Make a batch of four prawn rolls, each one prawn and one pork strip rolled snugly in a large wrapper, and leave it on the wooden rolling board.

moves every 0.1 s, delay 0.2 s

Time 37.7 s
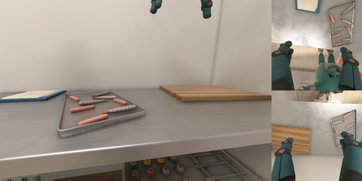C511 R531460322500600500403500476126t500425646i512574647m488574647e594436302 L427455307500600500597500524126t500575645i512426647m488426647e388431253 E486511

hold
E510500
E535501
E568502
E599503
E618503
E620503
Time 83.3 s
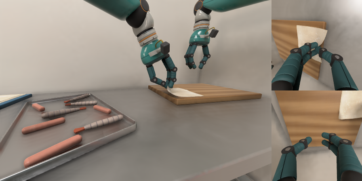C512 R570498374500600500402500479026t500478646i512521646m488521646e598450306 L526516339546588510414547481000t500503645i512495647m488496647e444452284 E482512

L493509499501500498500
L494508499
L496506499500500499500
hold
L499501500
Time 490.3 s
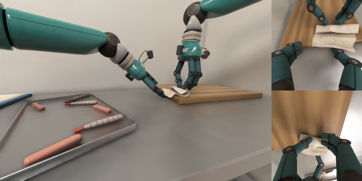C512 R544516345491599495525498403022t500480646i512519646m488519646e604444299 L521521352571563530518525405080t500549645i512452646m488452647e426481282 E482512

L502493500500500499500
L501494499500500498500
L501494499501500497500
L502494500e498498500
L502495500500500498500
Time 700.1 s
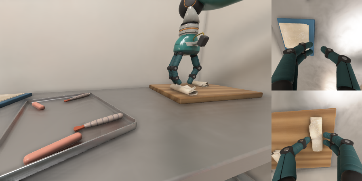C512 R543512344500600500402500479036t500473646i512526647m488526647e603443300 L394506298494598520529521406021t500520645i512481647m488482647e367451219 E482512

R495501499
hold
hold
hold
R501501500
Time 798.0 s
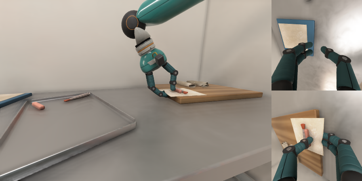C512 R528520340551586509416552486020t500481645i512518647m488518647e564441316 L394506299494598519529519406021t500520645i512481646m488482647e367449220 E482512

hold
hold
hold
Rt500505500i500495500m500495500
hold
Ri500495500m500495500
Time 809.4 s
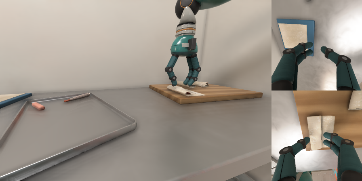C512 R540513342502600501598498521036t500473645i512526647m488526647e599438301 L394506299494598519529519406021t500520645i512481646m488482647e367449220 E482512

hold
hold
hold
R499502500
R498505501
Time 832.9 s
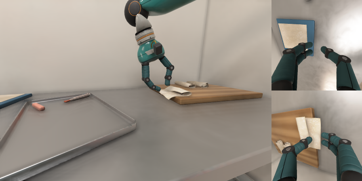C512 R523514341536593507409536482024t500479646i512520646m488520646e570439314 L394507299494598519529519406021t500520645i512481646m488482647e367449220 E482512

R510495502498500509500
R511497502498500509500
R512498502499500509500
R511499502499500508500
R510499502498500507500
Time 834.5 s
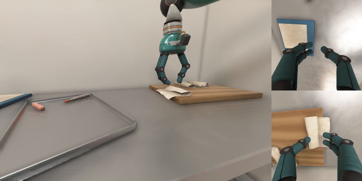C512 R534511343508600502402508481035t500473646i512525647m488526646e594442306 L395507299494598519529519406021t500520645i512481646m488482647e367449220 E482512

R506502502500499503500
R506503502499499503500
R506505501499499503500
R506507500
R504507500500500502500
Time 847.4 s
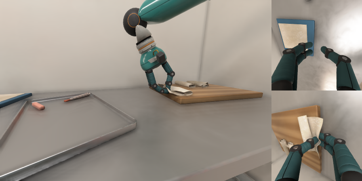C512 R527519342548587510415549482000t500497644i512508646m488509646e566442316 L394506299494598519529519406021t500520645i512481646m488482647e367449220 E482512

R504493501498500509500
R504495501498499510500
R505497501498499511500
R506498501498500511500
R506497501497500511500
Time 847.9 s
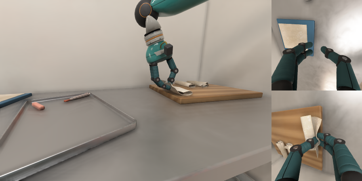C512 R529516343532594507408533480000t500497645i512508646m488509646e578441313 L394506299494598519529519406021t500520645i512481646m488482647e367449220 E482512

R506497501497499511500
R506498501497499511500
R506500502498500511500e521501490
R506500502498500511500
R506499502497500511500
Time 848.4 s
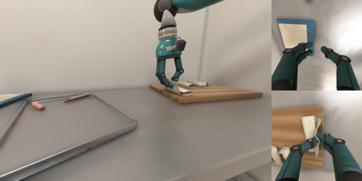C512 R532515343513599503403514478000t500497645i512508646m488508646e589442309 L394506299494598519529519406021t500520645i512481646m488482647e367449220 E482512

R506500502497500511500
R506500502498500509500
R504500501499500506500
R502500500
hold
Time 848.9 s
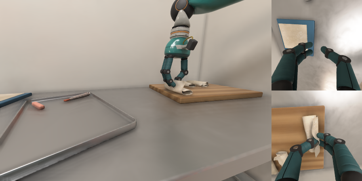C512 R535514344494600499403494478000t500496645i512508646m488508646e599444304 L394506299494598519529519406021t500520645i512481646m488482647e367449220 E482512

hold
R500501500500500501500
R500502499
R499502499499500501500
R499502500
R501503500
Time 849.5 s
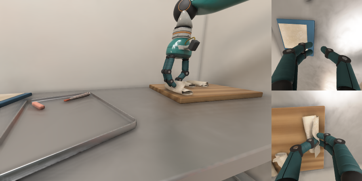C512 R535515344492600499403492478000t500496645i512508646m488508646e600444303 L394506299494598519529519406021t500520645i512481646m488482647e367449220 E482512

R503502500
R504501500500500501500
R504501500
R504501500
R503501501500500501500
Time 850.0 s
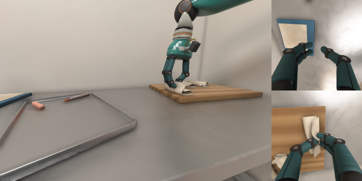C512 R535515344491600498403491478000t500497645i512508646m488508646e601445303 L394506299494598519529519406021t500520645i512481646m488482647e367449220 E482512

R502501501
R502501501
hold
hold
hold
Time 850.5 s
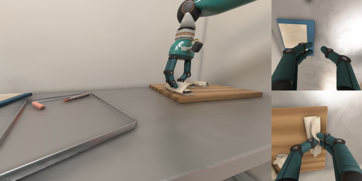C512 R537515344490599498403490478000t500497644i512508646m488508646e602445302 L394506299494598519529519406021t500520645i512481646m488482647e367449220 E482512

R501500501
R502500501499500501500
R502500500
R503500500500500502500
R503500501
R503500501500500502500
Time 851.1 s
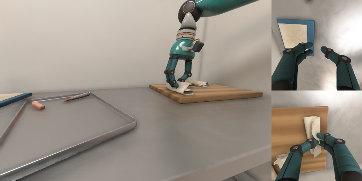C512 R538515344489599497403488478000t500497645i512508646m488508646e604446301 L394506299494598519529519406021t500520645i512481646m488482647e367449220 E482512

R502500500
R502500500499500502500
R502500501
R502500501
hold
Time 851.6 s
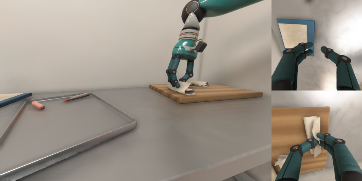C512 R539515344485599496404484478000t500497645i512508646m488508646e605446300 L394506299494598519529519406021t500520645i512481646m488482647e367449220 E482512

hold
hold
R501499501500500501500
hold
R501498501500500502500
R500496501499500503500
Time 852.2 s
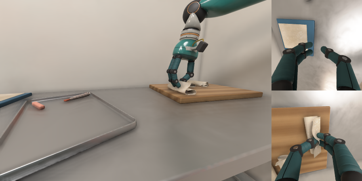C512 R539515345484599496404484478000t500496645i512508646m488508646e606446299 L394506299494598519529519406021t500520645i512481646m488482647e367449220 E482512

R501496501499500504500
R502497500499500505500
R504498501499500505500
R504498502499500506500
R504500501499500506500
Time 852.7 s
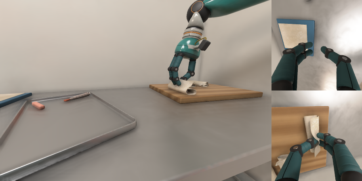C512 R540513345477597495405477479000t500496645i512508646m488508646e608447297 L394506299494598519529519406021t500520645i512481646m488482647e367449220 E482512

R504500500498500506500
R504500500499500505500
R503501501499500503500
R501501500499500502500
hold
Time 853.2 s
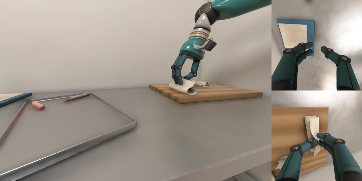C512 R542513345467594493408467479000t500496645i512508646m488508646e611448295 L394506299494598519529519406021t500520645i512481646m488482647e367449220 E482512

hold
hold
hold
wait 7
R501500501
R502500501500500502500
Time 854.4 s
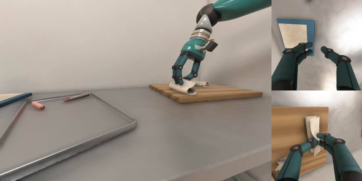C512 R542513345466594492408465479000t500496645i512508646m488508646e611448295 L394506299494598519529519406021t500520645i512481646m488482647e367449220 E482512

R503501501499500503500
R504501501499500503500
R504501500500500503500
R504501500500500503500
R504501500499500503500
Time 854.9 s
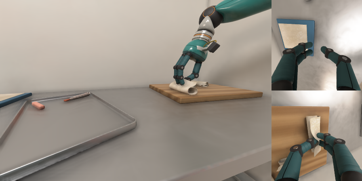C512 R544513346462592492410461480000t500496645i512508646m488508646e613449294 L394506299494598519529519406021t500520645i512481646m488482647e367449220 E482512

R503501501
R502501500500500501500
R502501500
hold
hold
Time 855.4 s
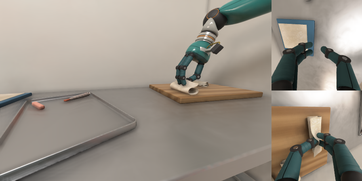C512 R545514346459591491412458480000t500496645i512508646m488508646e614449292 L394506299494598519529519406021t500520645i512481646m488482647e367449220 E482512

hold
R499501500
R497501501500500498500
R496501501500500496500
R496501500501500496500
R495501499502500495500e494494504
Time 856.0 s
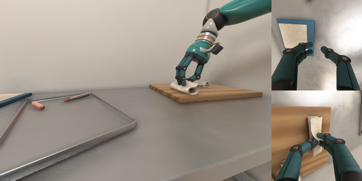C512 R545514346460591491411459480000t500496645i512508646m488508646e613449293 L394506299494598519529519406021t500520645i512481646m488482647e367449220 E482512

R495500499502500494500
R495500499501500493500
R495501499501500493500
R495500499502499493500
R495500499502500493500
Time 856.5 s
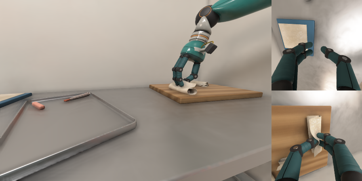C512 R542515346471596493407471479000t500496645i512508646m488508646e609447296 L394506299494598519529519406021t500520645i512481646m488482647e367449220 E482512

R495500499502500493500
R496500499501500493500
R497500500501500495500
R498501500501500497500
R499501500
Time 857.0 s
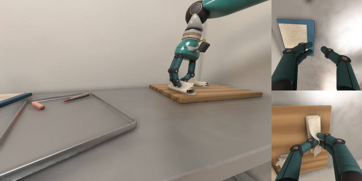C512 R540515345484599496404484478000t500496645i512508646m488508646e605446300 L394506299494598519529519406021t500520645i512481646m488482647e367449220 E482512

R499500500500500499500
hold
hold
hold
R500499500
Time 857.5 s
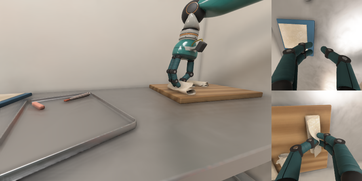C512 R540515345486599497403486478000t500496645i512508646m488508646e604445300 L394506299494598519529519406021t500520645i512481646m488482647e367449220 E482512

R500498500
R501497500500500501500
R501496499
R501496499500500502500
R502496500499500502500
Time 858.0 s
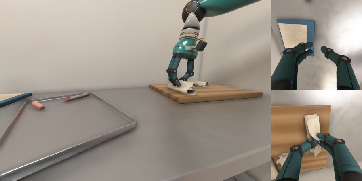C512 R540514345486599497404485478000t500496645i512508646m488508646e605445300 L394506299494598519529519406021t500520645i512481646m488482647e367449220 E482512

R502496500499500502500
R502496500500500502500
R502497500500500503500
R502497501499500503500
R503498501499500503500
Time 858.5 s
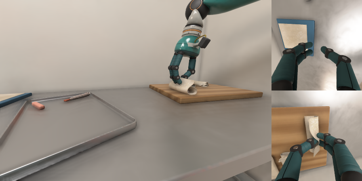C512 R541512345482598496404481478000t500496645i512508646m488508646e607445298 L394506299494598519529519406021t500520645i512481646m488482647e367449220 E482512

R502499501
R501499500500500501500
hold
R500500500
hold
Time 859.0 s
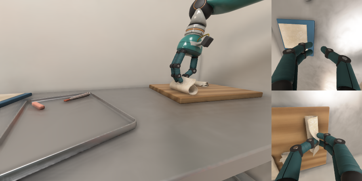C512 R541511345478597495405477478000t500496645i512508646m488508646e608446297 L394506299494598519529519406021t500520645i512481646m488482647e367449220 E482512

hold
hold
hold
hold
hold
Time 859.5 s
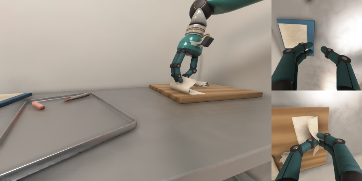C512 R541511345478597495405477478000t500496645i512508646m488508646e608446297 L394506299494598519529519406021t500520645i512481646m488482647e367449220 E482512

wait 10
R499500500500500498500
R497500500500500496500
R493500499501500494500
R492500498502500493500
R492501498502500492500
R492502497502500491500
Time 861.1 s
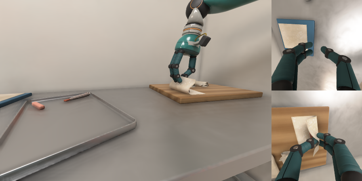C512 R540511345485599496404484478000t500497645i512508646m488508646e605445300 L394506299494598519529519406021t500520645i512481646m488482647e367449220 E482512

R491502497502500491500
R491501498502501491500
R492502498502501491500
R492503497502500491500
R492503498502500491500e482494508
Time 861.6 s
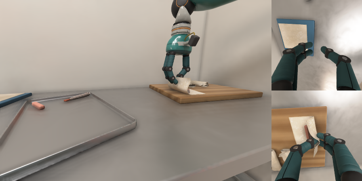C512 R536512344500600500402500478000t500497645i512508646m488508646e598443304 L394506299494598519529519406021t500520645i512481646m488482647e367449220 E482512

R493503498502501491500
R493504498502501491500
R493504499502500491500
R493504500502500491500
R494505499502500490500
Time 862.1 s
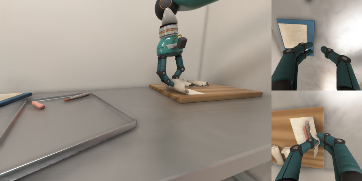C512 R532513343517598503404518479000t500497645i512508646m488508646e588441309 L394506299494598519529519406021t500520645i512481646m488482647e367449220 E482512

R494505499503500489500
R494506498503500489500
R494506498502500490500
R495506499502500490500
R496505499502500492500
